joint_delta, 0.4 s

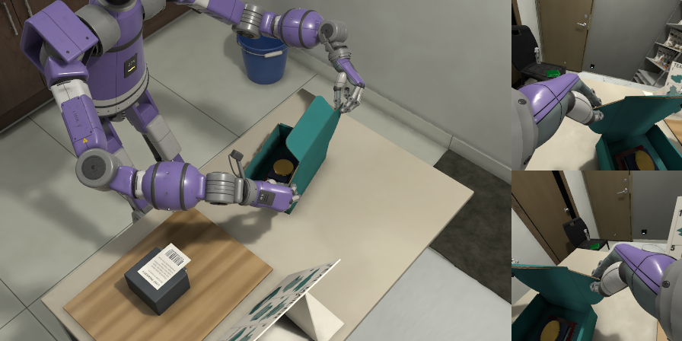R joints 75 32 -58 72 90 -40 25, 621 -39 985, -13 73 -67, 99 16 -1, 0, tips 15 39 124, 24 53 126, 6 52 124, -10 40 62. L joints 43 38 -2 83 75 -63 18, 575 279 985, 10 -74 -67, -99 -14 1, 0, tips 15 -40 124, 24 -54 126, 6 -54 125, -10 -40 63. Torso joints 483. Base. Camera 1157 -830 2246, -39 49 -78, 80 60 -3

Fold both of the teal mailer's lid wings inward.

R480548466620298568779500t502514495i498490496m500495498r500501496 L423499526610399556652500t501487495i499506498m500505497r500500496
